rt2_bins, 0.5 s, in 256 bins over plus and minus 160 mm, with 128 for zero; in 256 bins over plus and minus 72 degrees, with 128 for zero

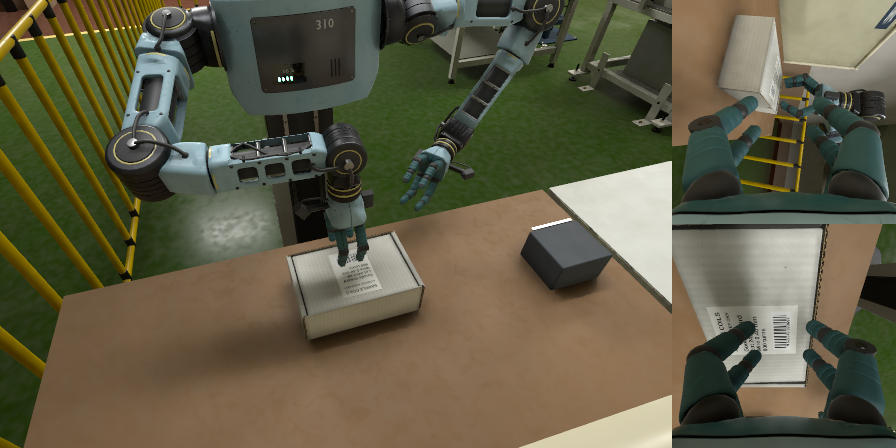R 377 1 120, 1 0 -100, -100 -1 -1, 52, tips 18 -37 131, 19 31 132, -19 30 132, -19 -35 131. L 283 184 135, 64 -76 -14, 15 -6 99, 56, tips 18 38 132, 19 -35 132, -19 -35 131, -19 35 132. Base. Camera 882 -137 696, -69 16 -70, 26 96 -3

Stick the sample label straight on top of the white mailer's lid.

0 147 56 168 128 128 128 70 128 130 129 128 130 128 128 129 128 128 132 129 128 128 128 128 128 128 72 128 128 128 128 128 128 128 128 128 128 128 128 128 128 128
